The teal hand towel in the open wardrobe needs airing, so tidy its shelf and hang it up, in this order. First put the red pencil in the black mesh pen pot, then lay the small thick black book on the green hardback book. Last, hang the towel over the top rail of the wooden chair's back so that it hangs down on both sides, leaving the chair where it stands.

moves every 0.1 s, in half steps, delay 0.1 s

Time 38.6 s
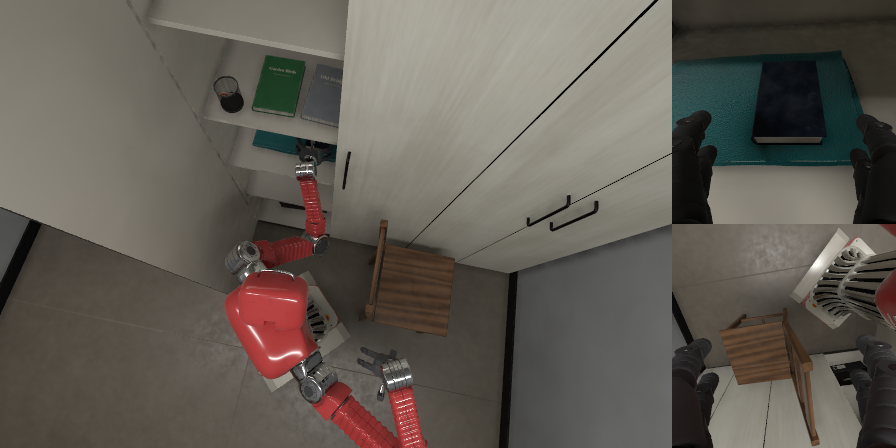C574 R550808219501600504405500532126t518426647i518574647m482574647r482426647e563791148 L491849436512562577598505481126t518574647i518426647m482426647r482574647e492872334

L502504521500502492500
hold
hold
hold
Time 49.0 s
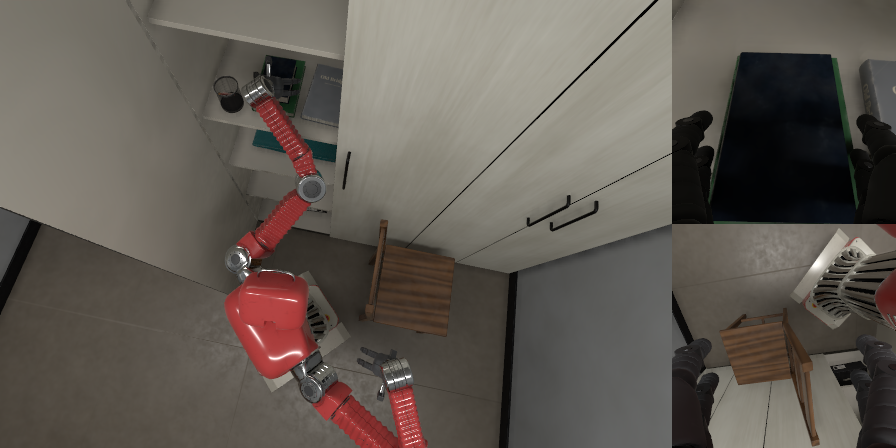C574 R550808219501600504405500532126t518426647i518574647m482574647r482426647e563791148 L460768452511572569599500484126t519574647i518427646m482424646r482575647e490778361

hold
hold
L496478484500498500500
L494458469
L493436451501496501500
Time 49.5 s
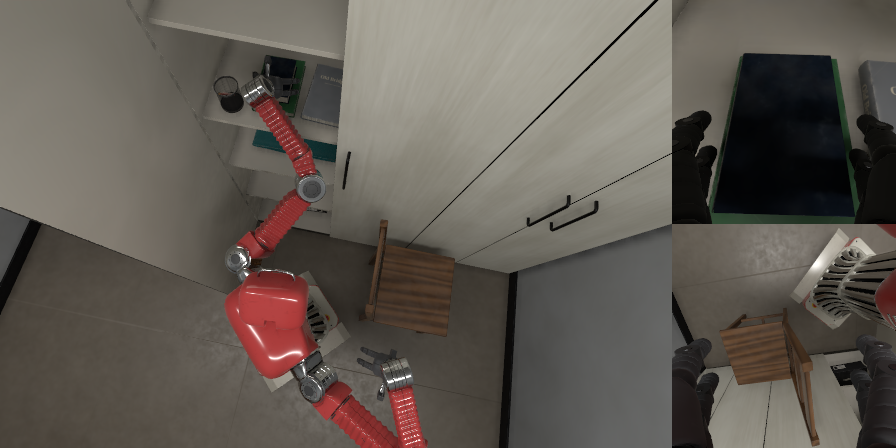C574 R550808220501600504405500532126t518426647i518574647m482574647r482426647e563791148 L459766451511572569599500484126t518574647i518426646m482426647r482574647e490777361

L491422441503492503500
L493412434504488504500
L494412429506486506500t500498500i500502500m500502500r500499500
L494412426509484506500t500495500i500506500m500505500r500495500e507460450
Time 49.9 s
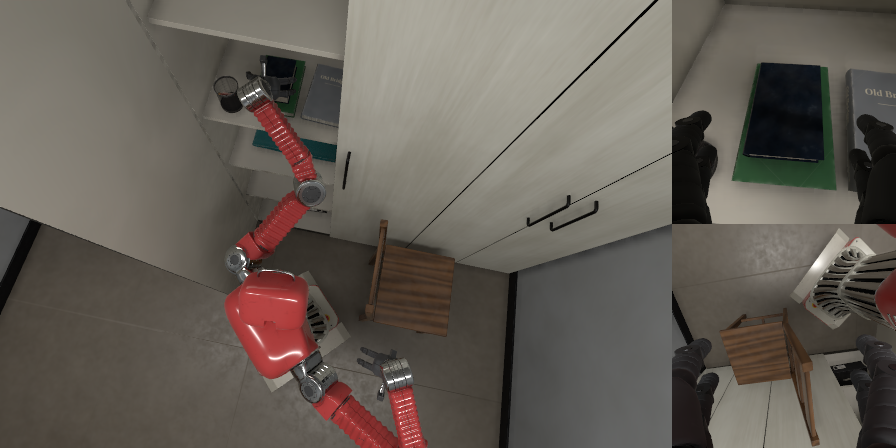C574 R550808219501600504405500532126t518426647i518574647m482574647r482426647e563791148 L458749438504570571600503491126t518574647i518426646m482426647r482574647e490770355

L494412426509482506500t500492500i500508500m500508500r500492500e507454442
L494412424510480507500t500490500i500510500m500510500r500490500e503462455
L493416425509480508500t500490500i500510500m500510500r500490500e501476462
L495428422511478508500t500492500i500510500m500510500r500490500
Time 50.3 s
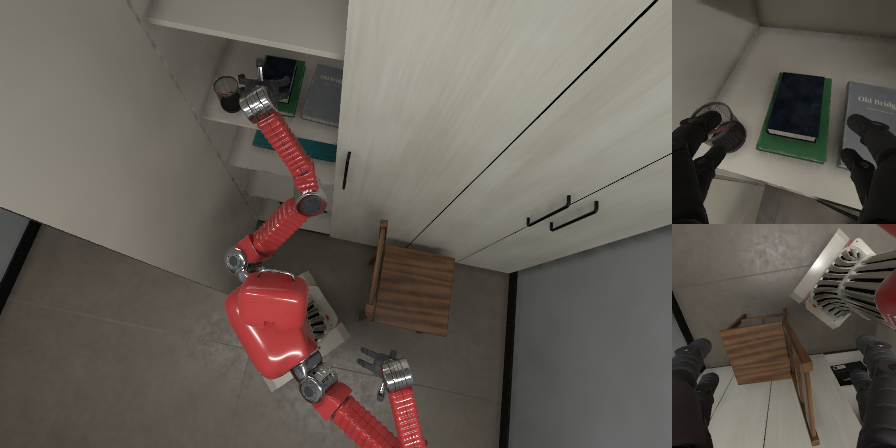C574 R550808219501600504405500532126t518426647i518574647m482574647r482426647e563791148 L456728420489564576599509507107t518562647i518438647m482438647r482562647e491760343

L500442412517474511500t500494500i500510500m500510500r500490500
L507484411520472514500t500495500i500511500m500511500r500490500
L514532421521474515500t500494500i500511500m500511500r500489500
L517574438521480515500t500493500i500511500m500511500r500489500e582624488
